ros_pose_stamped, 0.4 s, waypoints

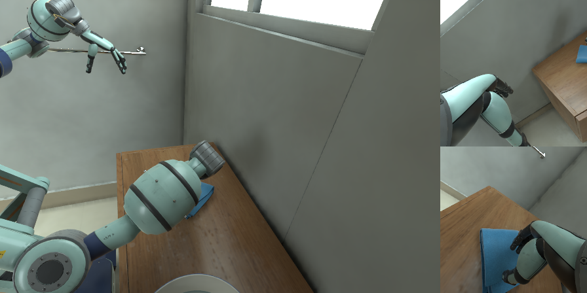R 621 -146 62, 0 0 -100, 8 100 0, 43, tips 15 17 125, 21 75 126, 4 76 126, -12 76 121. L 420 326 291, 0 0 -100, -100 0 0, 96, tips 15 12 123, 21 -106 124, 4 -106 125, -13 -107 122. Camera 473 -627 548, 37 76 -53, 92 -37 11
right_pose: {position: {x: 0.6209, y: -0.1456, z: 0.0615}, orientation: {x: -0.040, y: -0.999, z: 0.001, w: 0.002}}
right_gripper: {position: 0.0435}
right_thumb: {thumb_x: 0.0152, thumb_y: 0.0170, thumb_z: 0.1248}
right_index: {index_x: 0.0211, index_y: 0.0752, index_z: 0.1256}
right_middle: {middle_x: 0.0039, middle_y: 0.0757, middle_z: 0.1255}
right_ring: {ring_x: -0.0123, ring_y: 0.0757, ring_z: 0.1212}
left_pose: {position: {x: 0.4200, y: 0.3256, z: 0.2913}, orientation: {x: 0.708, y: -0.707, z: -0.002, w: 0.000}}
left_gripper: {position: 0.0960}
left_thumb: {thumb_x: 0.0150, thumb_y: 0.0120, thumb_z: 0.1231}
left_index: {index_x: 0.0211, index_y: -0.1056, index_z: 0.1242}
left_middle: {middle_x: 0.0040, middle_y: -0.1062, middle_z: 0.1253}
left_ring: {ring_x: -0.0126, ring_y: -0.1069, ring_z: 0.1215}

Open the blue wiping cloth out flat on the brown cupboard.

right_pose: {position: {x: 0.6219, y: -0.1450, z: 0.0327}, orientation: {x: -0.040, y: -0.999, z: 0.001, w: 0.002}}
right_gripper: {position: 0.0377}
right_thumb: {thumb_x: 0.0147, thumb_y: 0.0194, thumb_z: 0.1244}
right_index: {index_x: 0.0211, index_y: 0.0744, index_z: 0.1256}
right_middle: {middle_x: 0.0039, middle_y: 0.0739, middle_z: 0.1255}
right_ring: {ring_x: -0.0123, ring_y: 0.0750, ring_z: 0.1211}
left_pose: {position: {x: 0.4200, y: 0.3256, z: 0.2913}, orientation: {x: 0.708, y: -0.707, z: -0.001, w: 0.000}}
